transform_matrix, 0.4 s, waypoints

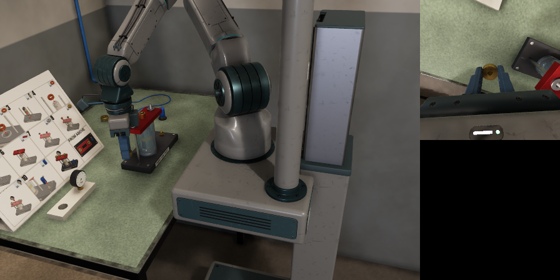R 361 77 127, 0 2 -100, 44 -90 -2, 27. Base. Camera -163 836 671, 30 -81 -50, -95 -32 -5
matrix: 0.899 0.438 -0.001 0.361 0.438 -0.899 0.019 0.077 0.008 -0.017 -1.000 0.127; gripper: 0.027
base: 0.000 0.000 0.000

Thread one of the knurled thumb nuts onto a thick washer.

matrix: 0.513 0.858 0.002 0.384 0.858 -0.513 0.012 0.008 0.012 -0.004 -1.000 0.189; gripper: 0.022
base: 0.000 0.000 -0.001
